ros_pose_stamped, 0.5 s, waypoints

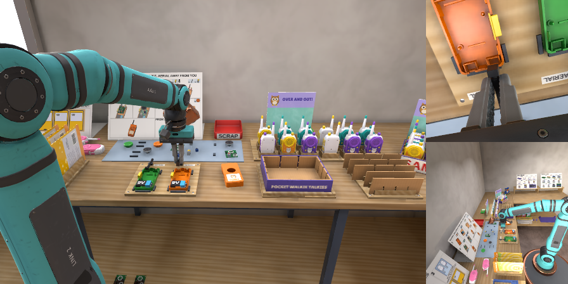R 439 313 46, 0 0 -100, -81 58 0, 9. Base. Camera 97 -479 523, 47 77 -43, 85 -53 -2
pose: {position: {x: 0.4389, y: 0.3131, z: 0.0458}, orientation: {x: 0.458, y: -0.889, z: 0.000, w: 0.001}}
gripper: {position: 0.0085}
base: {forward: 0.0000, left: 0.0000, turn_left: 0.000}

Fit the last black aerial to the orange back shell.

pose: {position: {x: 0.4372, y: 0.3127, z: 0.0371}, orientation: {x: 0.471, y: -0.882, z: 0.003, w: -0.007}}
gripper: {position: 0.0005}
base: {forward: 0.0001, left: -0.0001, turn_left: 0.000}
